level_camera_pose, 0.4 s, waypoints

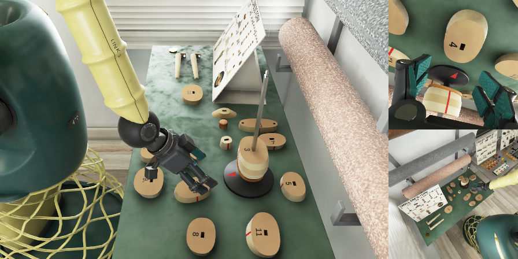R 22 626 546, 58 80 16, -27 0 96, 85. Base. Camera 698, 0 66 75, 100 -1 0
R505657386558580516473500596085 B500500500

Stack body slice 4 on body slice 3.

R503667386560577522466500594085
